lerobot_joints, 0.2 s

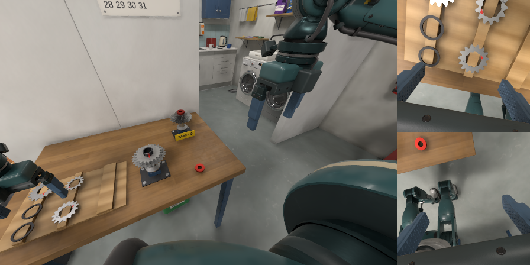R joints 0 113 35 125 -51 102 -133, 279 -309 300, 0 0 -100, 0 -100 0, 110. L joints 103 61 -103 108 -85 86 46, 436 286 109, 0 0 -100, 0 -100 0, 110. Torso joints 327. Base. Camera 107 -37 467, 71 -33 -62, -42 -91 0
{"right_j1.pos": -0.4, "right_j2.pos": 113.1, "right_j3.pos": 34.9, "right_j4.pos": 124.8, "right_j5.pos": -50.7, "right_j6.pos": 101.7, "right_j7.pos": -133.5, "right_grip.pos": 100, "left_j1.pos": 102.9, "left_j2.pos": 60.7, "left_j3.pos": -103.3, "left_j4.pos": 108.0, "left_j5.pos": -84.6, "left_j6.pos": 86.1, "left_j7.pos": 46.3, "left_grip.pos": 100, "t1.pos": 326.8, "forward.pos": 0.0, "left.pos": 0.0, "turn_left.pos": 0.0}

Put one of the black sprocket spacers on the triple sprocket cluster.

{"right_j1.pos": -0.4, "right_j2.pos": 113.2, "right_j3.pos": 34.9, "right_j4.pos": 124.8, "right_j5.pos": -50.7, "right_j6.pos": 101.7, "right_j7.pos": -133.5, "right_grip.pos": 100, "left_j1.pos": 100.4, "left_j2.pos": 66.0, "left_j3.pos": -104.4, "left_j4.pos": 107.8, "left_j5.pos": -87.4, "left_j6.pos": 84.2, "left_j7.pos": 41.1, "left_grip.pos": 100, "t1.pos": 326.8, "forward.pos": -0.1, "left.pos": 0.2, "turn_left.pos": 0.0}
